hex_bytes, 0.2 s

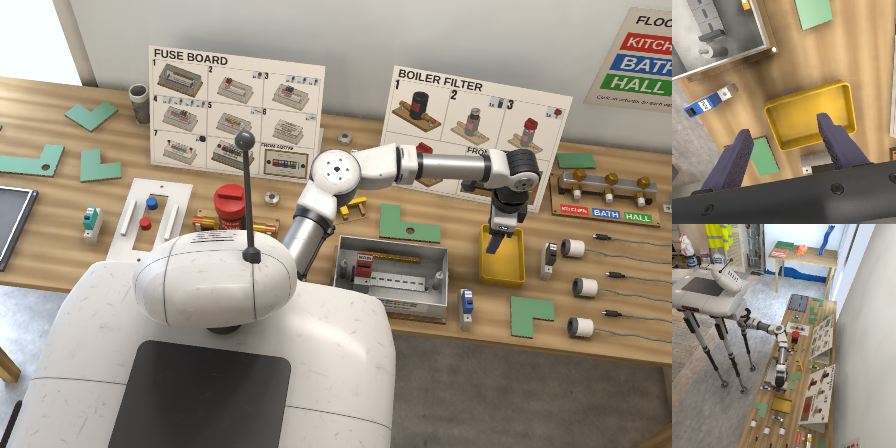R 404 1234 819, 0 100 -1, 19 1 98, 68. Base. Camera 2237, 4 83 56, 100 -5 0

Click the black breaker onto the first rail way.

5EF8CF8157EC80881761E800800800
